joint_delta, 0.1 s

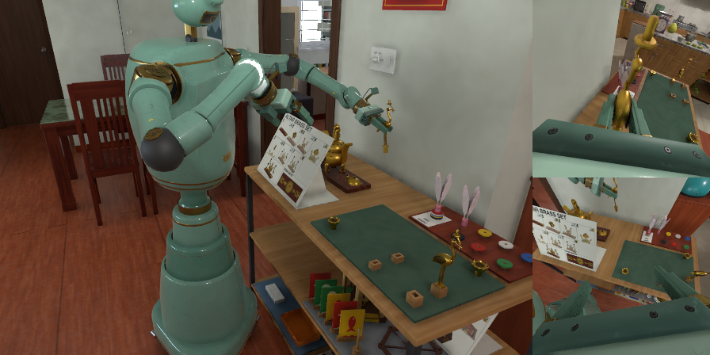R joints 68 54 -49 135 -125 82 -22, 410 -107 416, 38 62 -69, 92 -35 19, 110. L joints 87 60 -107 74 -10 17 -92, 652 370 276, 78 -45 -43, -50 -87 0, 22. Torso joints 395. Base. Camera 703 -1130 720, -31 86 -41, 94 34 -1

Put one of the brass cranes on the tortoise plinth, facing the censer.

R501500500502498501502500 L500502501503500500499478 B493526560
